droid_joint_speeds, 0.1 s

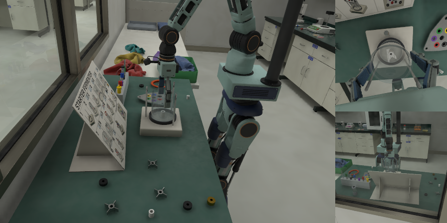R joints -28 24 -6 124 5 32 8, 390 154 137, 0 0 -100, 18 -98 0, 121. Torso joints 458. Base. Camera 443 1136 642, -7 -86 -50, -100 3 8

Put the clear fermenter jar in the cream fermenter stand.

[0.00, 0.00, 0.00, 0.00, 0.00, 0.00, 0.00, 0.10, 0.000, 0.000, 0.000, 0.00]
